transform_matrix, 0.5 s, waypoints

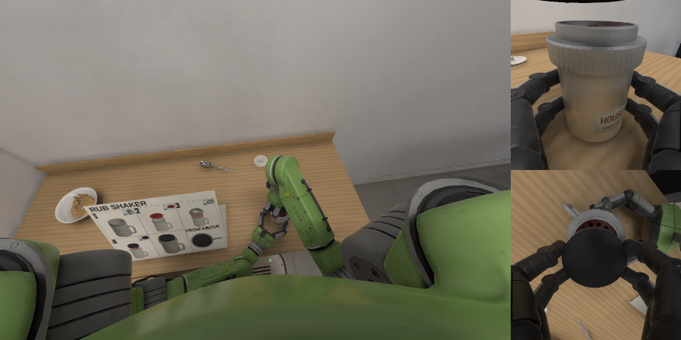R 303 -130 153, -6 -6 -100, -70 71 0, 62, tips 19 -40 146, 18 38 147, -18 36 146, -18 -40 146. L 288 -137 50, 70 -71 -9, -71 -70 0, 68, tips 19 41 146, 18 -43 146, -18 -43 146, -18 41 146. Base. Head -8 60. Camera 96 -10 812, 49 -7 -87, -14 -99 0
right matrix: -0.711 -0.700 -0.059 0.303 -0.697 0.714 -0.062 -0.130 0.086 -0.003 -0.996 0.153; gripper: 0.062; thumb: 0.019 -0.040 0.146; index: 0.018 0.038 0.147; middle: -0.018 0.036 0.146; ring: -0.018 -0.040 0.146
left matrix: 0.064 -0.709 0.702 0.288 -0.063 -0.705 -0.706 -0.137 0.996 0.001 -0.090 0.050; gripper: 0.068; thumb: 0.019 0.041 0.146; index: 0.018 -0.043 0.146; middle: -0.018 -0.043 0.146; ring: -0.018 0.041 0.146
base: 0.000 0.000 0.000
head: -0.140 1.048

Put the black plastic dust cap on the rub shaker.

right matrix: -0.706 -0.706 -0.062 0.290 -0.703 0.708 -0.064 -0.140 0.089 -0.002 -0.996 0.145; gripper: 0.047; thumb: 0.019 -0.024 0.144; index: 0.018 0.012 0.141; middle: -0.018 0.012 0.140; ring: -0.018 -0.013 0.141
left matrix: 0.064 -0.709 0.702 0.288 -0.062 -0.705 -0.706 -0.137 0.996 0.002 -0.089 0.051; gripper: 0.053; thumb: 0.019 0.007 0.137; index: 0.017 0.007 0.128; middle: -0.019 0.006 0.128; ring: -0.019 -0.007 0.130
